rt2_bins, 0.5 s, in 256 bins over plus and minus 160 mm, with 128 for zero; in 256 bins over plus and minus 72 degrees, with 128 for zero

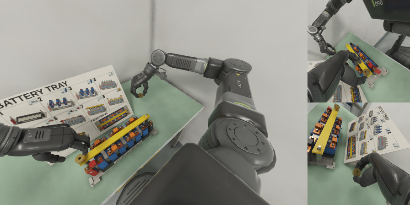R 443 -297 119, 1 0 -100, 41 91 0, 21, tips 14 27 124, 23 63 126, 6 62 125, -10 43 56, -22 42 51. L 314 56 172, -1 0 -100, 26 97 0, 46, tips 15 -16 124, 24 -77 125, 7 -78 125, -10 -40 66, -21 -39 59. Base. Head -42 45. Camera 85 -56 530, 48 -47 -74, -67 -74 4

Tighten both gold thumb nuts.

0 49 167 155 128 128 160 240 128 128 128 128 128 128 128 128 128 128 128 128 128 128 128 127 128 128 128 128 128 132 128 128 128 128 128 128 128 128 128 128 128 128 128 128 128 128 128 128 128 128
